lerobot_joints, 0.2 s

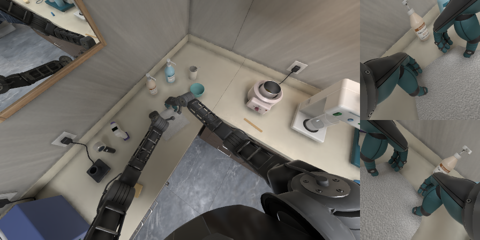R joints 27 12 -25 65 37 -49 -24, 626 -141 909, 2 3 -100, 82 57 3, 46, tips 15 16 125, 21 77 125, 4 77 126, -13 76 122. L joints 31 1 -56 66 -10 -65 69, 578 -20 909, 4 -2 -100, -98 -18 -4, 45, tips 15 -17 124, 21 -77 125, 4 -77 125, -13 -75 122. Torso joints 557. Base. Camera 213 -24 1697, 35 -16 -92, -41 -91 0
{"right_j1.pos": 26.5, "right_j2.pos": 12.5, "right_j3.pos": -25.1, "right_j4.pos": 64.9, "right_j5.pos": 36.9, "right_j6.pos": -49.3, "right_j7.pos": -24.1, "right_grip.pos": 47, "right_thumb_x.pos": 15.1, "right_thumb_y.pos": 16.2, "right_thumb_z.pos": 124.6, "right_index_x.pos": 21.1, "right_index_y.pos": 76.9, "right_index_z.pos": 125.4, "right_middle_x.pos": 3.6, "right_middle_y.pos": 76.7, "right_middle_z.pos": 125.7, "right_ring_x.pos": -12.6, "right_ring_y.pos": 75.8, "right_ring_z.pos": 121.7, "left_j1.pos": 31.4, "left_j2.pos": 1.2, "left_j3.pos": -55.9, "left_j4.pos": 65.6, "left_j5.pos": -9.7, "left_j6.pos": -65.3, "left_j7.pos": 69.5, "left_grip.pos": 47, "left_thumb_x.pos": 15.2, "left_thumb_y.pos": -16.6, "left_thumb_z.pos": 124.2, "left_index_x.pos": 21.2, "left_index_y.pos": -77.1, "left_index_z.pos": 125.1, "left_middle_x.pos": 3.8, "left_middle_y.pos": -76.7, "left_middle_z.pos": 125.2, "left_ring_x.pos": -12.7, "left_ring_y.pos": -75.5, "left_ring_z.pos": 121.8, "t1.pos": 556.9, "forward.pos": 0.0, "left.pos": 0.0, "turn_left.pos": 0.0}

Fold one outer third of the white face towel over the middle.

{"right_j1.pos": 26.5, "right_j2.pos": 12.5, "right_j3.pos": -25.1, "right_j4.pos": 64.9, "right_j5.pos": 36.9, "right_j6.pos": -49.3, "right_j7.pos": -24.1, "right_grip.pos": 47, "right_thumb_x.pos": 15.1, "right_thumb_y.pos": 17.1, "right_thumb_z.pos": 124.6, "right_index_x.pos": 20.9, "right_index_y.pos": 77.4, "right_index_z.pos": 125.4, "right_middle_x.pos": 3.6, "right_middle_y.pos": 77.3, "right_middle_z.pos": 125.7, "right_ring_x.pos": -12.8, "right_ring_y.pos": 77.9, "right_ring_z.pos": 121.4, "left_j1.pos": 31.5, "left_j2.pos": 1.0, "left_j3.pos": -55.9, "left_j4.pos": 65.3, "left_j5.pos": -9.7, "left_j6.pos": -65.2, "left_j7.pos": 69.4, "left_grip.pos": 47, "left_thumb_x.pos": 15.3, "left_thumb_y.pos": -16.4, "left_thumb_z.pos": 124.2, "left_index_x.pos": 21.2, "left_index_y.pos": -77.3, "left_index_z.pos": 125.1, "left_middle_x.pos": 3.7, "left_middle_y.pos": -77.1, "left_middle_z.pos": 125.3, "left_ring_x.pos": -13.0, "left_ring_y.pos": -77.0, "left_ring_z.pos": 121.5, "t1.pos": 556.9, "forward.pos": 0.0, "left.pos": 0.0, "turn_left.pos": 0.0}
